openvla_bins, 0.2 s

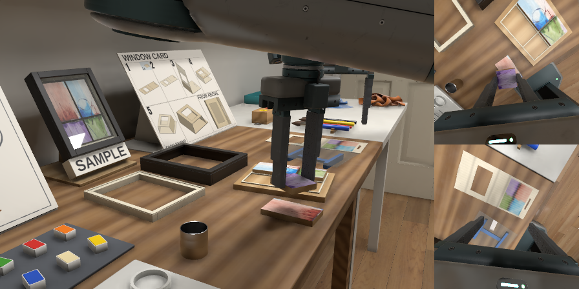R 319 -70 1041, 1 97 26, 97 5 -22, 128. L 128 54 654, -3 97 26, 86 -11 49, 53. Base. Camera 297, -1 -97 -26

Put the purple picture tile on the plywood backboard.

128 128 128 128 128 128 255 141 120 156 129 181 144 91 128 128 128
